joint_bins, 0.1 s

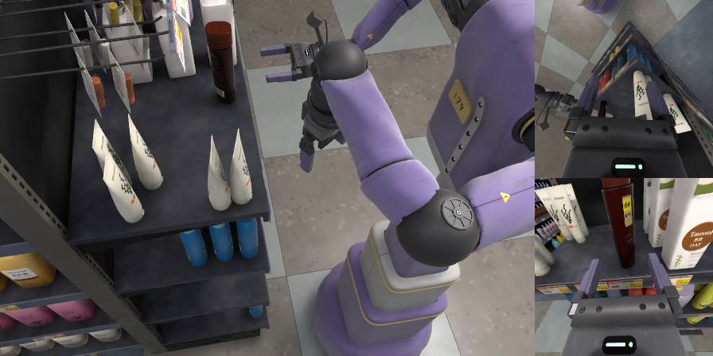R joints -26 66 -18 109 -85 -42 -38, 346 -311 1143, 100 0 0, 0 -100 0, 68. L joints 99 22 -83 102 -80 98 -155, 314 14 1274, 0 0 -100, 83 55 0, 68. Torso joints 598. Camera 467 403 1863, -8 -51 -85, -99 17 0

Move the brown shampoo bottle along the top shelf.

done
